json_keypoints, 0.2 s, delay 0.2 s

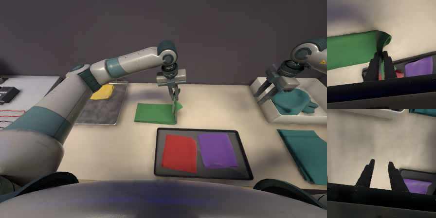R 538 -493 181, 0 0 -100, -100 1 0, 39. L 542 -50 166, 0 -19 -98, -3 -98 19, 12. Base. Camera 128 -1 662, 56 2 -83, 3 -100 0
{"right": {"points": [538.2, -492.6, 301.4, 567.4, -493.2, 181.4, 508.5, -492.9, 181.5]}, "left": {"points": [542.3, -27.3, 284.2, 542.1, -66.0, 169.5, 542.9, -34.6, 163.3]}, "base": [0.0, 0.0, 0.000]}

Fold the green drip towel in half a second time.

{"right": {"points": [538.1, -492.6, 301.4, 567.4, -493.3, 181.4, 508.5, -492.9, 181.5]}, "left": {"points": [544.4, 50.9, 276.5, 543.8, 4.8, 164.9, 544.5, 30.5, 157.5]}, "base": [-0.1, 0.2, 0.000]}
